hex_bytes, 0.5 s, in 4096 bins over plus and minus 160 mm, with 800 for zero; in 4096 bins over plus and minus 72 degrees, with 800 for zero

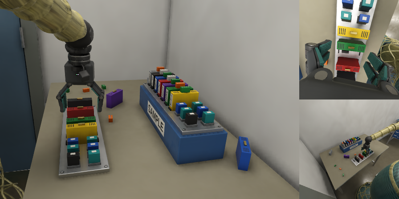R -200 329 742, 0 100 1, -99 0 -12, 100. Base. Camera 435, 2 37 93, 100 -5 0

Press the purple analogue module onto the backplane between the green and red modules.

4666BF7A080680BB990E9800800800
